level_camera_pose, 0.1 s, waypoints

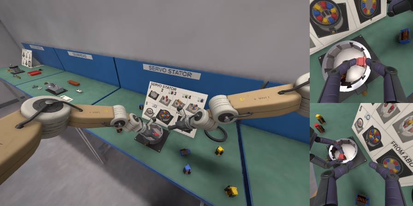R 108 461 401, -34 76 56, 85 0 52, 37, tips 0 -27 146, 0 27 147. L 5 545 398, 50 81 32, 54 1 -84, 17, tips 0 17 145, 0 -17 146. Base. Head -1 37. Camera 612, 0 60 80, 100 0 0
R527615350466576556585500552037t500500500i500500500 L501636350550581532554501416017t500500500i500500500 B500500500 E500500

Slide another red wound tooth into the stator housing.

R527615350466576556585500553038t500500499 L501636350549581532554501416024t500505500i500496500 B500500501
